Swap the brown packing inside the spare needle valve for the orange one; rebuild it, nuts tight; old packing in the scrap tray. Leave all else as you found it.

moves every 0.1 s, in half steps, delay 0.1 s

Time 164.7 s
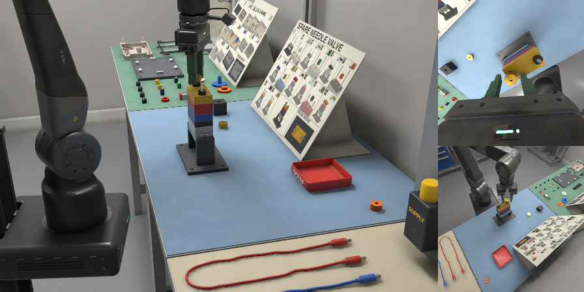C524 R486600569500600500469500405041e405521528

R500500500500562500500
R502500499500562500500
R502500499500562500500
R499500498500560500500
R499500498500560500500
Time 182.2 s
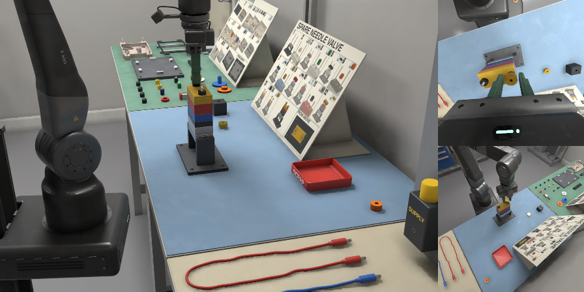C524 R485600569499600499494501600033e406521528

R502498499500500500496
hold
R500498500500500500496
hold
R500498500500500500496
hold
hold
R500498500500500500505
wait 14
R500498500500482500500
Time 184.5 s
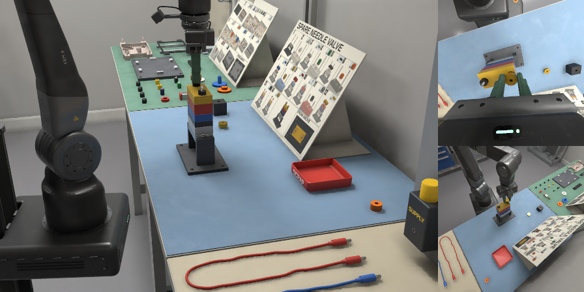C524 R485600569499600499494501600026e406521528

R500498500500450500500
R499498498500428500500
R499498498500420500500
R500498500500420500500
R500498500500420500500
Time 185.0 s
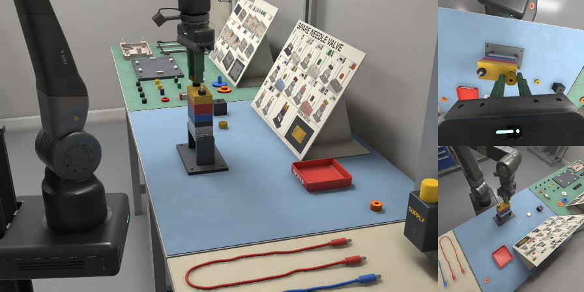C524 R485600569499600499449501586026e406521528

R500498500500420500500
R500498500500422500500
R500498500500422500500
R500498500500420500500
R500498500500420500500
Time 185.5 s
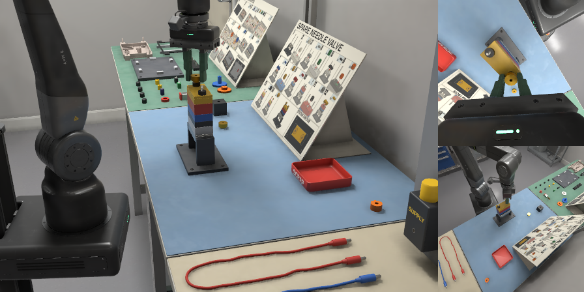C524 R485600569500600499404501529026e405521528

R499498498500420500500
R499498498501420502500
R499498498501420502500
R500498500500422500500
R500498500500422500500
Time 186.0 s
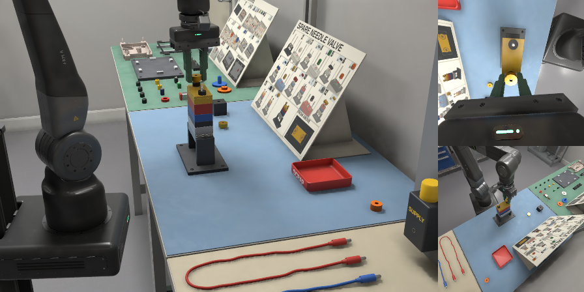C524 R486600569500600499410500455026e405521528

R500498500500420500500
R499498498500420500500
R499498498500420500500
R499498498500420500500
R500498500500420500500
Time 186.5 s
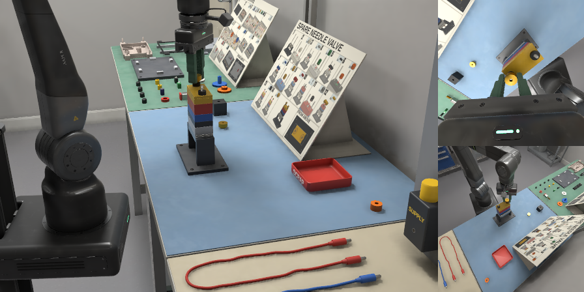C524 R486600569501600500464500407026e405521528

R500498500500438500500
R499498498500470500500
hold
hold
R499500498
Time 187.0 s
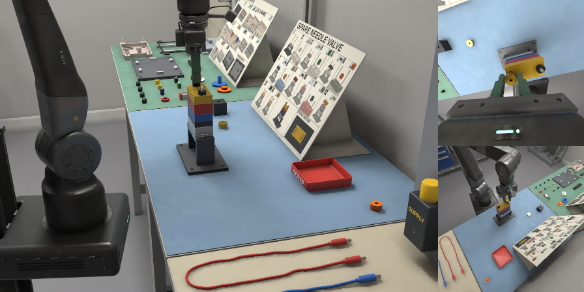C524 R486600569501600500507500400026e405521528

R499498498
hold
R499500498
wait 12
R500500500
hold
hold
hold
R500500500500500500515
hold
hold
hold
hold
hold
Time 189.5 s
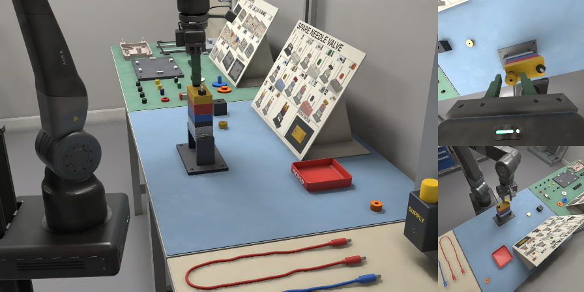C524 R486600569501600500507500400041e405521528

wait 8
R499500498500508500500
R499500498500530500500
R500500500500552500500
R500500500500560500500
R500498500500562500500
R499498498500562500500
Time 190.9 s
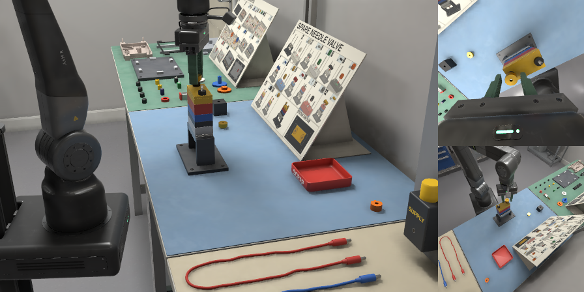C524 R486600569501600500474500403041e405521528

R501500497500562500500
R502500499500562500500
R500500500500562500500
R500500500500560500500
R500500500500560500500
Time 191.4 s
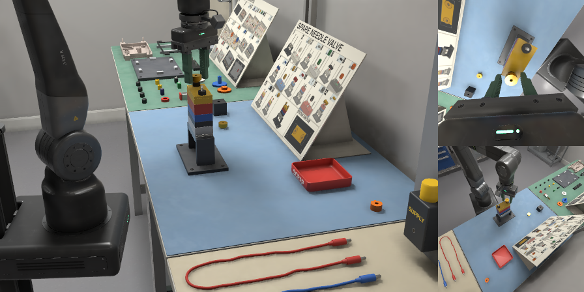C524 R486600569501600500425500434041e405521528

R500500500500562500500
R500500500500562500500
R500500500500562500500
R500498500500562500500
R499498498500560500500
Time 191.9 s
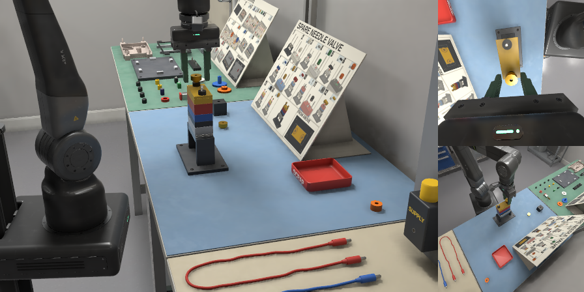C524 R486600569500600499401500486041e405521528

R499500498500560500500
R499500498500562500500
R500500500500562500500
R500500500500562500500
R500500500500562500500
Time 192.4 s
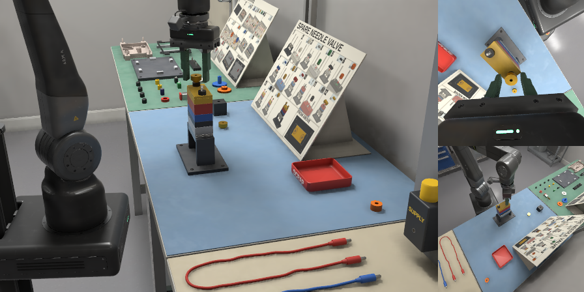C524 R485600569500600499409500542041e405521528

R500500500500562500500
R500500500500560500500
R500500500500560500500
R500500500500562500500
R499500498500562500500
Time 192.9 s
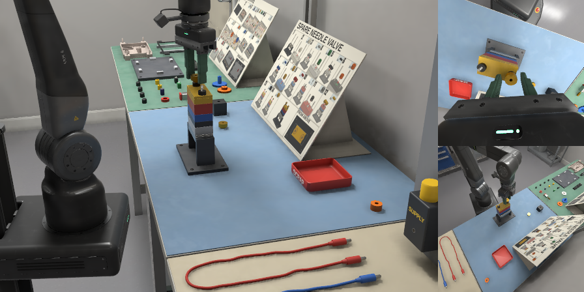C524 R485600569500600499447501585041e406521528

R499500498500562500500
R498498501500554500500
R498498501500530500500
hold
hold
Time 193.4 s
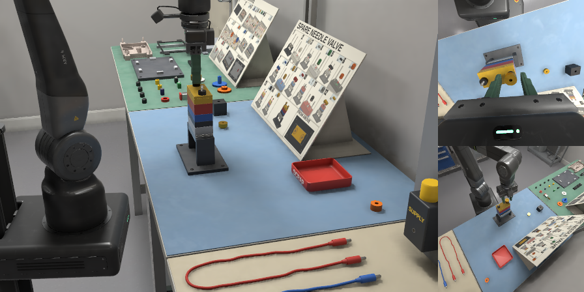C524 R485600569499600499493501600041e406521528

hold
hold
R502500499
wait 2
R499500498
hold
R500500500500500500496
R500500500
hold
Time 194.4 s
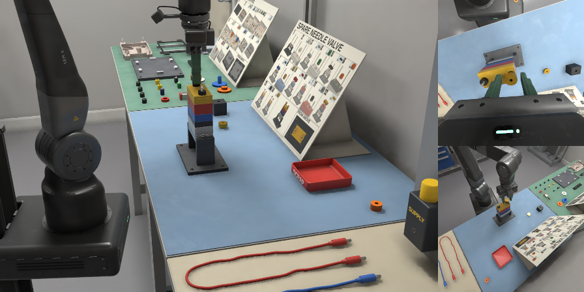C524 R485600569499600499493501600041e406521528

hold
R500500500500500500496
hold
R500500500500500500496
hold
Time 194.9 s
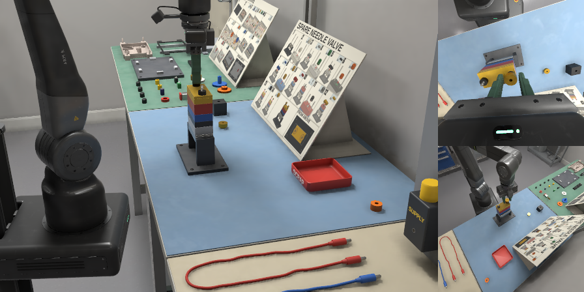C524 R485600569499600499493501600029e406521528

R499498498500500500496
hold
R500498500500500500496
hold
R500498500500500500496
hold
hold
R500498500500500500505
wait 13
R500498500500490500500
R500498500500462500500
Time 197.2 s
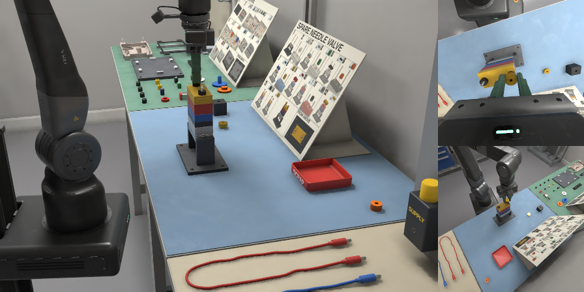C524 R485600569499600499492501600026e406521528

R500498500500434500500
R500498500500422500500
R500498500500420500500
R500498500500420500500
R500498500500420500500
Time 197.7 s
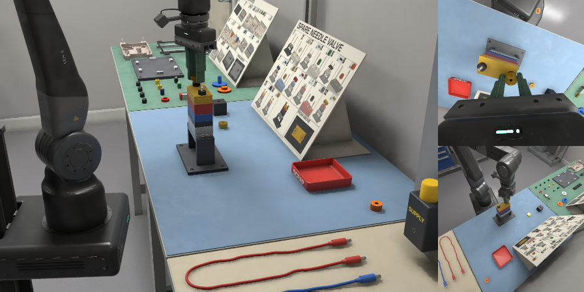C524 R485600569500600499435501576026e406521528

R499498498500420500500
R499498498500420500500
R499498498500422500500
R500498500500422500500
R500498500500420500500
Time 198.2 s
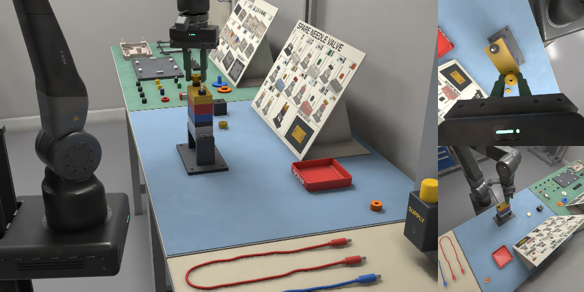C524 R485600569501600499401501511026e405521528

R500498500500420500500
R499498498500420500500
R499498498500420500500
R499498498500420500500
R499498498498422501500
